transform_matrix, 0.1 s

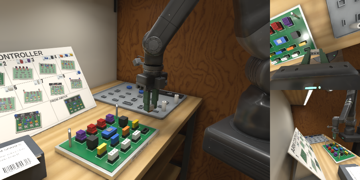R 354 181 100, 1 0 -100, 7 -100 0, 29. Base. Camera -105 638 375, 73 -61 -32, -63 -78 4
matrix: 0.998 0.069 0.006 0.354 0.069 -0.998 -0.004 0.181 0.006 0.005 -1.000 0.100; gripper: 0.029
base: 0.000 0.000 0.000

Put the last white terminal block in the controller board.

matrix: 0.973 0.229 0.005 0.340 0.229 -0.973 0.001 0.203 0.005 0.000 -1.000 0.096; gripper: 0.000
